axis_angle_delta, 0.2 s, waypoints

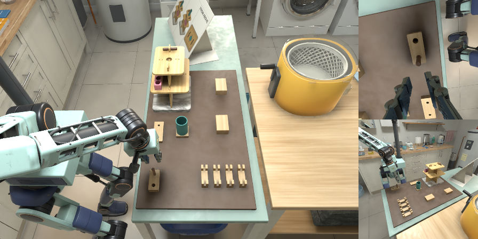R 366 -10 123, 6 21 -98, -99 -8 -8, 30. Base. Camera 515 -478 953, -6 61 -79, 100 3 -5

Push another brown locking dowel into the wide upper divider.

position: -0.2 -2.3 -1.0; rotation: 0.52 0.65 -0.55 6.2; gripper: 2.9
base: 0.0 0.0 0.0
